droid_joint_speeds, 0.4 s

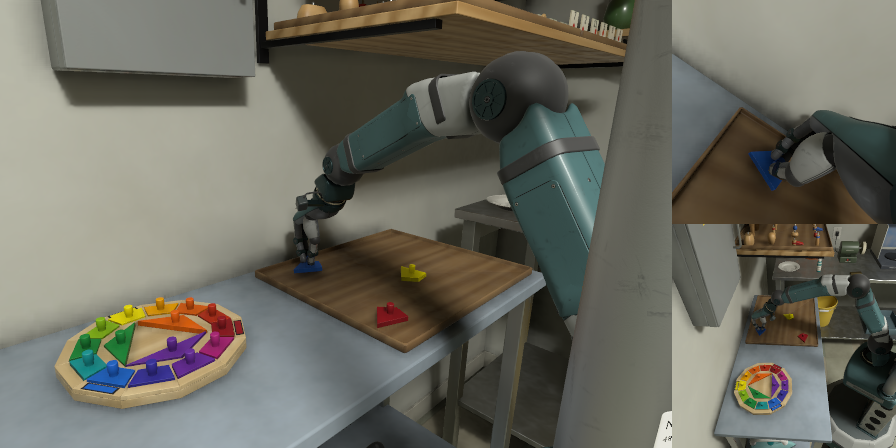R joints -21 26 89 29 0, 642 236 43, -2 -1 -100, 94 35 -2, 5, tips 15 35 124, 23 53 125, 6 58 126. Torso joints 395. Base. Camera -216 356 367, 94 -20 -28, -20 -98 1

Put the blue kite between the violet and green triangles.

[0.00, -0.05, -0.11, 0.16, 0.00, 1.00, 0.000, 0.000, 0.000, 0.000, 0.000, 0.000, 0.000, 0.000, 0.000, 0.000, 0.000, 0.000, 0.000]
